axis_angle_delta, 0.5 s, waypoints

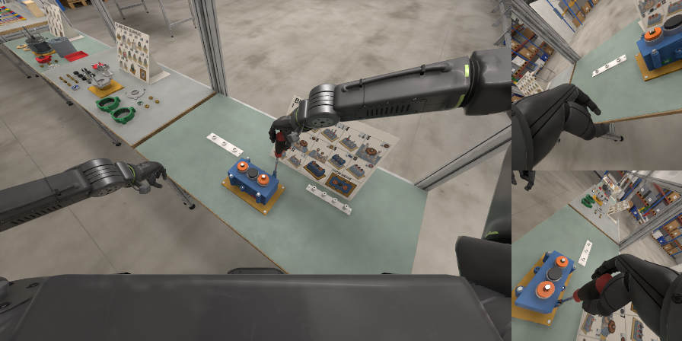R 502 -79 1145, -2 -3 -100, 77 64 -3, 37, tips 13 14 104, 20 65 106, 5 64 105, -8 34 54, -18 33 48. L 421 322 1043, 0 0 -100, -99 17 0, 10, tips 13 -24 105, 13 -56 106, 5 -37 62, -9 -34 55, -18 -33 50. Base. Head 0 56. Camera 124 0 1550, 56 0 -83, 0 -100 0

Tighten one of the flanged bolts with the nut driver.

right position: 0.4 0.1 0.3; rotation: 0.03 0.00 1.00 60.0; gripper: 3.8; thumb: 0.0 0.0 0.0; index: 0.0 0.1 0.0; middle: 0.0 0.0 0.0; ring: 0.0 0.0 0.0; little: 0.1 0.0 0.2
left position: 0.0 0.1 0.0; gripper: 1.0; thumb: 0.0 0.0 0.0; index: 0.0 0.0 0.0; middle: 0.0 0.1 -0.1; ring: 0.0 0.0 0.0; little: 0.0 0.0 0.0
base: 0.0 0.0 0.0
head: -0.2 0.0
